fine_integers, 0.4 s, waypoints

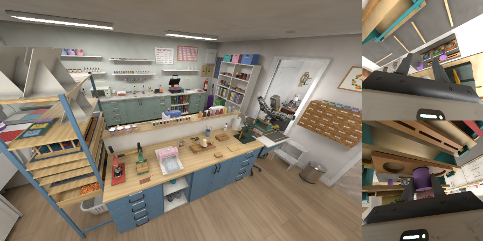R 308 138 153, 45 50 -74, -74 67 0, 39. L 493 265 210, 18 -17 -97, 58 81 -4, 51. Base. Camera 2382 1673 1199, -23 -84 -49, -97 24 5
30755,13784,15346,-9936,22291,3786,3853,49282,26523,20992,8773,27781,-1672,5103,0,0,0

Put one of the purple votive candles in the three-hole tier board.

30764,13787,14740,-9928,22302,3786,2865,49283,26513,20995,8774,27781,-1672,5103,0,-4,-4
